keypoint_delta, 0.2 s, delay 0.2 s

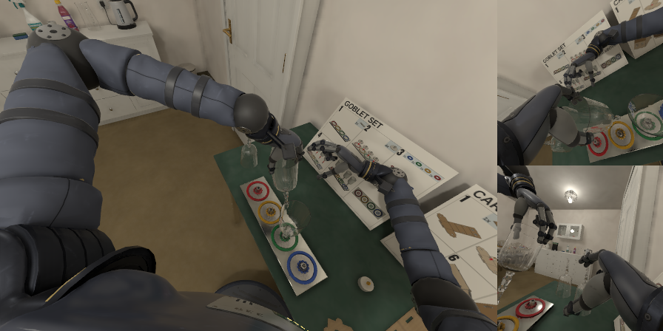R 232 489 403, -82 54 17, -34 -70 63, 92, tips 15 -7 124, 24 100 126, 6 100 125, -10 40 66, -21 39 60. L 99 407 329, 1 100 -3, -85 -1 -52, 69, tips 15 -6 124, 24 -90 126, 6 -91 125, -10 -43 56, -22 -42 51. Base. Head 20 51. Camera 670, 0 78 62, 100 0 0

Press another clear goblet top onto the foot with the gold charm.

R500500500501503497499496503t500499500i500500500m500500500r500500500l500500499 L498529444483495574464493544t502466495i498515500m500520497r500500500l500500500 B500500500 E499500
